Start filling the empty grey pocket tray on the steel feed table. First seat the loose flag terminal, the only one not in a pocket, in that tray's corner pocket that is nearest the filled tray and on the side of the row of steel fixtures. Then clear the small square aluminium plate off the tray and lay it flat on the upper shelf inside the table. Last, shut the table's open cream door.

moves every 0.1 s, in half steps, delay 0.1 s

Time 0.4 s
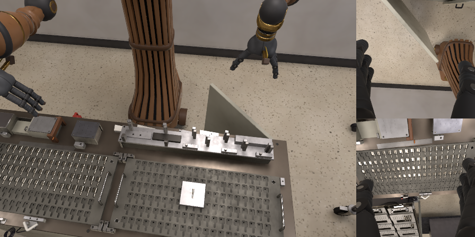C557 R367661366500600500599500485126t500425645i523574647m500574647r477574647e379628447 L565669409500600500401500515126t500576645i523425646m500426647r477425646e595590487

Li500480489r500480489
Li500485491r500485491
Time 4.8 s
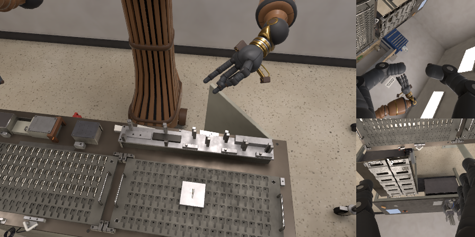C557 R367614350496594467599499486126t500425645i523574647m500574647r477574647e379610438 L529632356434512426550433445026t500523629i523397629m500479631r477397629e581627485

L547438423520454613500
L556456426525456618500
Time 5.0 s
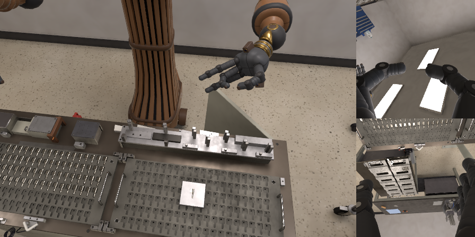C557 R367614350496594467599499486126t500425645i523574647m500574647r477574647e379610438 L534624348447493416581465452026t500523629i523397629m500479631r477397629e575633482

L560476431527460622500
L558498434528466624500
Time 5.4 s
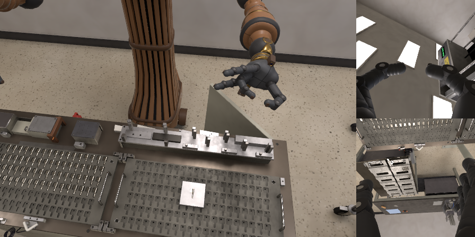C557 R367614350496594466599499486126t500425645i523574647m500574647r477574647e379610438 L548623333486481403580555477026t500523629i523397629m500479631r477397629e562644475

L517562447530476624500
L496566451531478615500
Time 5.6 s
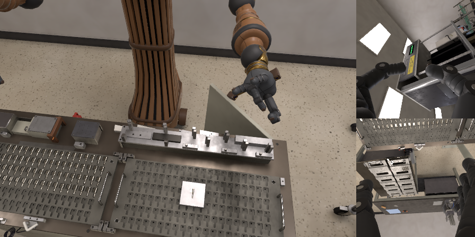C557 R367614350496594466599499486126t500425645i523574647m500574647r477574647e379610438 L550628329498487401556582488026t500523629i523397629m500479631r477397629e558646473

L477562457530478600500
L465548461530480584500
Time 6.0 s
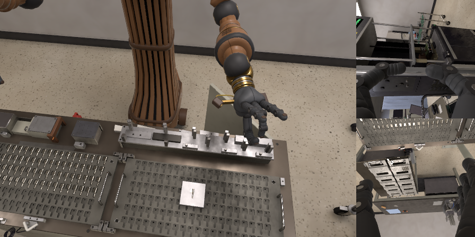C557 R366614350496594466599499486126t500425645i523574647m500574647r477574647e379610438 L544642318514518403482597515026t500523629i523397629m500479631r477397629e539649459

L449508473528486548500
L447500479528486544500
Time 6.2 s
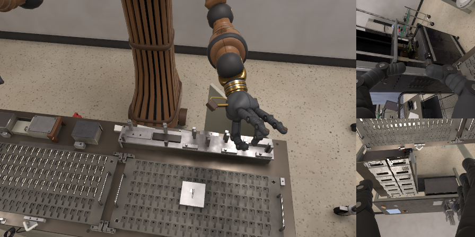C557 R366614350496594466599499486126t500425645i523574647m500574647r477574647e379610438 L540643316515527405467592521026t500523629i523397629m500479631r477397629e536649456

L445498482529486542500
L447496483532486541500
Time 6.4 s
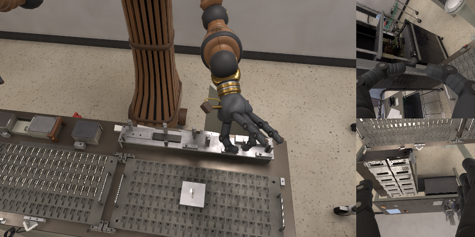C557 R367614350496594467599499486126t500425645i523574647m500574647r477574647e379610438 L534644314514540409451583528026t500523629i523397629m500479631r477397629e531646450

L452498486532484541500
L458498489532482541500
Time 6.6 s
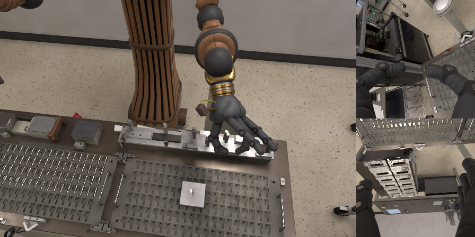C557 R366614350496594466599499486126t500425645i523574647m500574647r477574647e379610438 L527644312511555417434566535026t500523629i523397629m500479631r477397629e524640441

L466500494531480539500
L471498497529478533500
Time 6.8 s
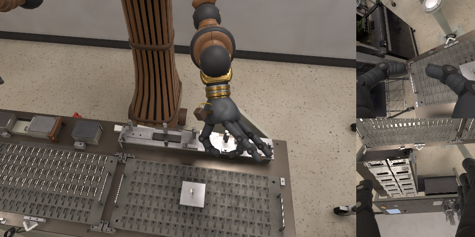C557 R366614350496594467599499486126t500425645i523574647m500574647r477574647e379610438 L523644311508566425423551537026t500523629i523397629m500479631r477397629e520635435

L472496500529478530500
L472492505528480528500
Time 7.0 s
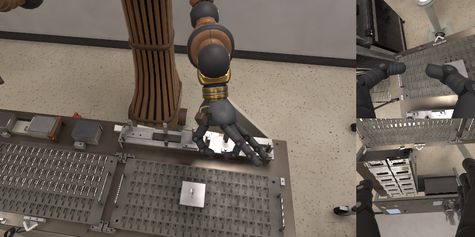C557 R367614350496594466599499486126t500425645i523574647m500574647r477574647e379610438 L520644311507572431416541535026t500523629i523397629m500479631r477397629e519632433

L472488509527480525500
L472486512525480521500
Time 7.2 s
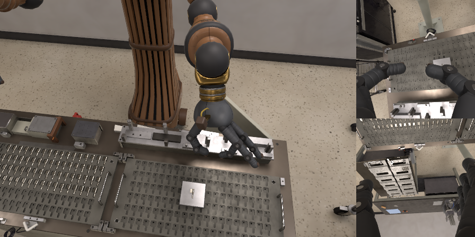C557 R366614350496594467599499486126t500425645i523574647m500574647r477574647e379610438 L517644312504579439410529532026t500523629i523397629m500479631r477397629e517627429

L471486514522484517500
L475484516521486516500
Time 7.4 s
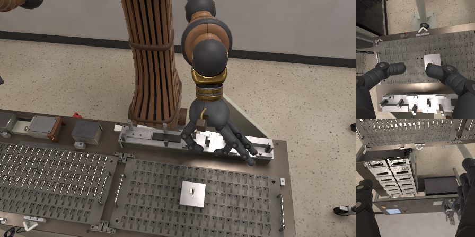C557 R366614350496594467599499486126t500425645i523574647m500574647r477574647e379610438 L513642313501586449405517527026t500523629i523397629m500479631r477397629e514620425

L478482515519486515500
L479484513518488513500
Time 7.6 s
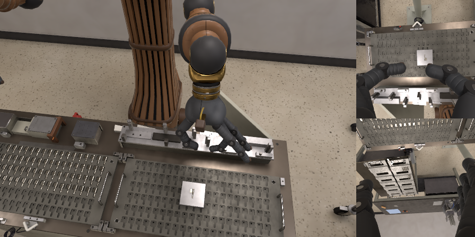C557 R366614350496594467599499486126t500425645i523574647m500574647r477574647e379610438 L511640315498589455403510523026t500523629i523397629m500479631r477397629e513616423

L481486512516490509500
L484486512512492507500
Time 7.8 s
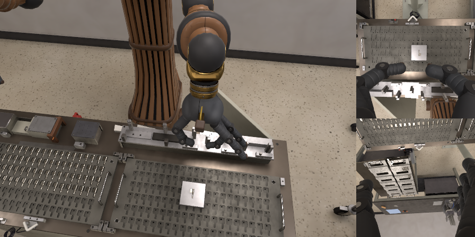C557 R367614350496594467599499486126t500425645i523574647m500574647r477574647e379610438 L509639316497591459402506520026t500523629i523397629m500479631r477397629e512614422

L488488509510492506500
L492490507509494505500
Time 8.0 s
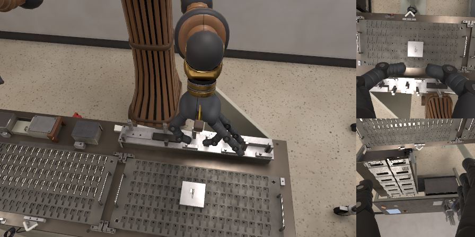C557 R366614350496594467599499486126t500425645i523574647m500574647r477574647e379610438 L507638317496593463401502517026t500523629i523397629m500479631r477397629e511612421

L494492506
L497496505502498501500
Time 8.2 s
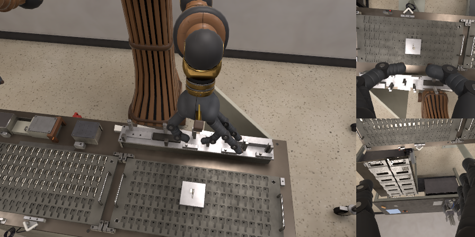C557 R366614350496594467599499486126t500425645i523574647m500574647r477574647e379610438 L506637318495594466401500515026t500523629i523397629m500479631r477397629e510609420

hold
hold
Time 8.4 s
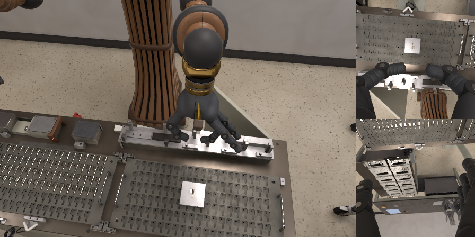C557 R366614350496594467599499486126t500425645i523574647m500574647r477574647e379610438 L506637319495594466401500514026t500523629i523397629m500479631r477397629e510609420

hold
R500502500 L500500500
R500508500e500510500 L502506501e501506498
R499516502e500518500 L502516501e501516498
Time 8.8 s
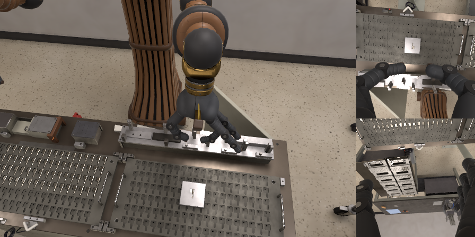C557 R366614350496594467599499486126t500425645i523574647m500574647r477574647e379610438 L506637318495594466401500514026t500523629i523397629m500479631r477397629e510609420

R499522502e500526500 L500524500e500524500
R500528500e500532500 L500530500e500530500
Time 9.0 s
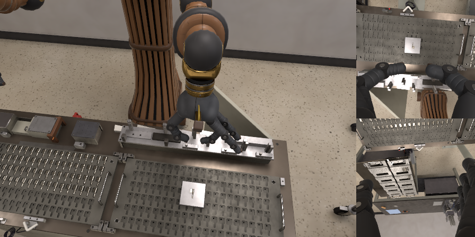C557 R366616350496594467599499486126t500425645i523574647m500574647r477574647e379612438 L506639319495594466401500514026t500523629i523397629m500479631r477397629e510611420

R500538500e502538501 L500538500e500536500
R500544500e502544501 L500544500e500540500
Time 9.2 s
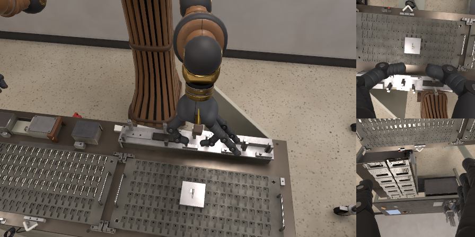C557 R366620350496594466599499486126t500425645i523574647m500574647r477574647e378616438 L506642318495594466401500515026t500523629i523397629m500479631r477397629e510614420

R502550501e501548503 L499550502e500546500
R502544501e502546501 L501544503e500544500
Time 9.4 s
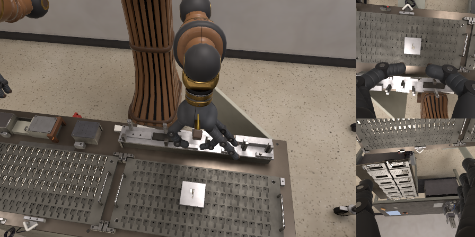C557 R366626350496594466599499486126t500425645i523574647m500574647r477574647e379623439 L506649318495594466401500514026t500523629i523397629m500479631r477397629e510622420

R500540500e500542500 L502540501e500540500
R499538502e500540500 L500538500e500538500
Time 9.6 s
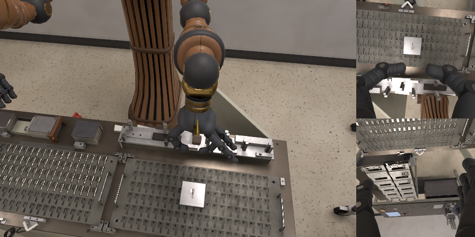C557 R367631350496594466599499486126t500425645i523574647m500574647r477574647e379628439 L506654318495594466401500514026t500523629i523397629m500479631r477397629e510626420

R499536502e500540500 L499536502e500538500
R499538502e500540500 L499536502e500538500
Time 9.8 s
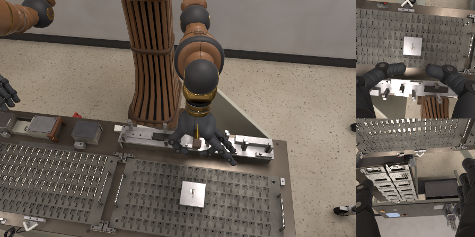C557 R366634350496594466599499486126t500425645i523574647m500574647r477574647e379630439 L506657318495594466401500514026t500523629i523397629m500479631r477397629e510628420

R500538500e500540500 L499536502e500538500
R502538501e500540500 L500540500e500538500
